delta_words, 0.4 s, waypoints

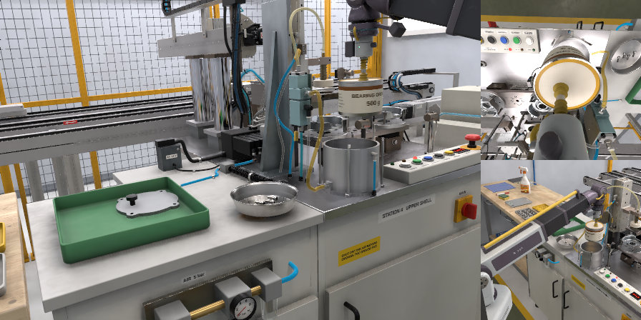R 286 75 960, 0 100 0, -71 0 -71, 0. Camera 338, -1 26 97, 100 6 0

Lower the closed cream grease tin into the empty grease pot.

R left 18 down 121 tipaway 0
